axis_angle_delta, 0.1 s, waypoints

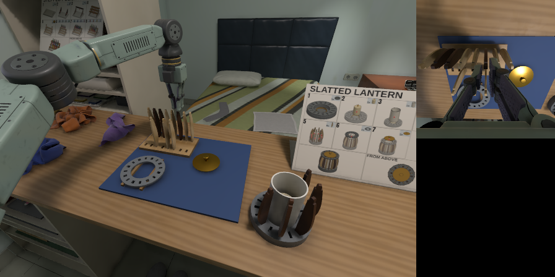R 874 -71 962, 0 0 -100, -11 -99 0, 13. Base. Camera 232 -313 1265, 81 16 -57, 17 -98 -2

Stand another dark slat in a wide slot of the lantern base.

position: -0.1 0.0 -1.9
base: 0.0 0.0 0.0
